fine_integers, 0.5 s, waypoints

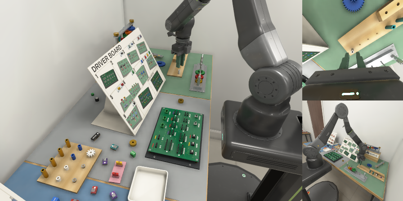R 397 -366 866, 0 0 -100, -50 -87 0, 22. Camera 305 602 1372, 20 -76 -62, -97 -26 1
39730,-36568,86636,-30359,8069,77,2173

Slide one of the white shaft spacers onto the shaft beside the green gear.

39761,-36516,83046,-30352,8096,60,2173
